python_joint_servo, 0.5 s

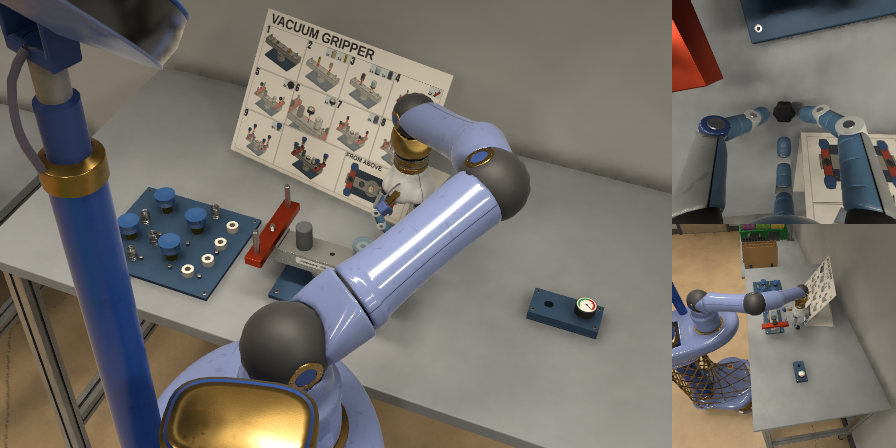R joints -127 -70 -114 89 -68 68 -7, 565 -127 53, 0 0 -100, 82 57 0, 39, tips 0 -27 147, 24 14 147, -24 14 146. Torso joints 570. Base. Camera -602 -137 1145, 73 9 -68, 13 -99 1
arm.servo_j([-2.212, -1.221, -1.984, 1.553, -1.182, 1.194, -0.130])
arm.gripper.move(0.039)
arm.move_thumb(0.000, -0.027, 0.147)
arm.move_index(0.024, 0.014, 0.147)
arm.move_middle(-0.024, 0.014, 0.146)
torso.move(0.570)
base.move(0.000, 0.000, 0.000)

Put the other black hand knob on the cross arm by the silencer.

arm.servo_j([-2.211, -1.226, -1.989, 1.558, -1.189, 1.186, -0.126])
